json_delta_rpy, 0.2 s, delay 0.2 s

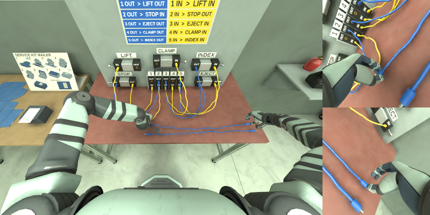R 505 -589 867, 1 -8 -100, 100 8 1, 22, tips 13 21 105, 21 56 105, 6 56 105, -8 34 52. L 498 88 845, 1 14 -99, -98 18 2, 9, tips 13 -27 104, 20 -48 106, 6 -48 105, -8 -36 47. Base. Head 0 54. Camera 128 -3 1546, 58 0 -81, 0 -100 0

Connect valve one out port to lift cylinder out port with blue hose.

{"right": {"position": {"x": -2.2, "y": -1.9, "z": -11.1}, "rotation": {"roll": 0.0, "pitch": 0.1, "yaw": 1.0}, "grip": 0.27, "ring": {"ring_x": 0.1, "ring_y": 0.0, "ring_z": 1.1}}, "left": {"grip": 0.00}}
